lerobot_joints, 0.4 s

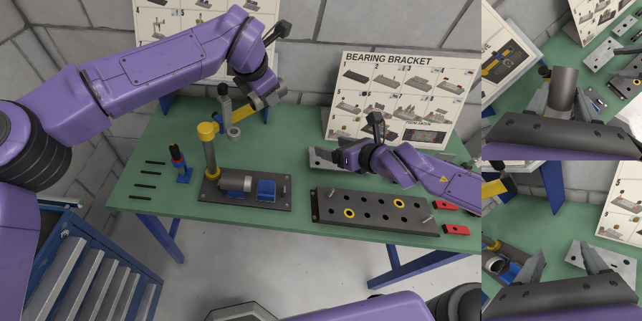R joints 83 102 82 134 38 33 33, 492 -342 156, 79 20 -58, 24 -97 0, 70. L joints 107 0 87 67 74 73 -23, 580 -167 294, 38 -41 -83, -90 -35 -24, 48. Torso joints 756. Base. Head -11 52. Camera 124 -15 644, 60 -12 -79, -19 -98 0
{"right_j1.pos": 82.7, "right_j2.pos": 102.1, "right_j3.pos": 81.8, "right_j4.pos": 134.2, "right_j5.pos": 38.4, "right_j6.pos": 33.3, "right_j7.pos": 32.6, "right_grip.pos": 74, "left_j1.pos": 107.4, "left_j2.pos": -0.3, "left_j3.pos": 86.7, "left_j4.pos": 67.0, "left_j5.pos": 74.3, "left_j6.pos": 73.0, "left_j7.pos": -22.7, "left_grip.pos": 51, "t1.pos": 755.8, "forward.pos": 0.0, "left.pos": 0.0, "turn_left.pos": 0.0, "pan.pos": -10.9, "tilt.pos": 52.5}

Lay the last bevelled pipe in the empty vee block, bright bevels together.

{"right_j1.pos": 82.7, "right_j2.pos": 102.1, "right_j3.pos": 81.8, "right_j4.pos": 134.2, "right_j5.pos": 38.3, "right_j6.pos": 33.4, "right_j7.pos": 32.7, "right_grip.pos": 74, "left_j1.pos": 103.8, "left_j2.pos": -0.9, "left_j3.pos": 86.2, "left_j4.pos": 72.5, "left_j5.pos": 77.3, "left_j6.pos": 71.5, "left_j7.pos": -37.6, "left_grip.pos": 40, "t1.pos": 755.9, "forward.pos": 0.0, "left.pos": 0.0, "turn_left.pos": 0.0, "pan.pos": -10.9, "tilt.pos": 52.5}
